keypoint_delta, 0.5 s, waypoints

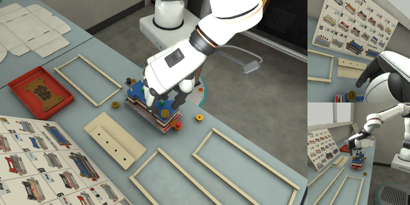R 42 437 290, 0 100 0, -94 0 -33, 19, tips 21 38 176, 22 95 178, 9 61 103, -14 57 93, -31 56 83. Base. Camera 561, 2 82 58, 100 -2 0

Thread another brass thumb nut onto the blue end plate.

R437480530488499512514499487t499501500i500499500m500500502r500500500l501499501 B500500500
